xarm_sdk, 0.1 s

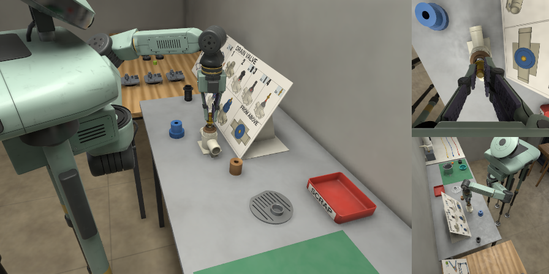R 579 29 135, 0 0 -100, 86 -50 0, 13. Base. Camera 58 -619 611, 51 65 -56, 80 -60 2
arm.set_servo_cartesian([578.9, 28.8, 134.6, -179.9, 0.1, 59.7])
arm.set_gripper_position(89)
base.move(0.0, 0.0, 0.0)

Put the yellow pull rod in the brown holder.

arm.set_servo_cartesian([578.8, 28.8, 134.7, -179.9, 0.1, 59.7])
arm.set_gripper_position(32)
base.move(0.0, 0.2, 0.0)
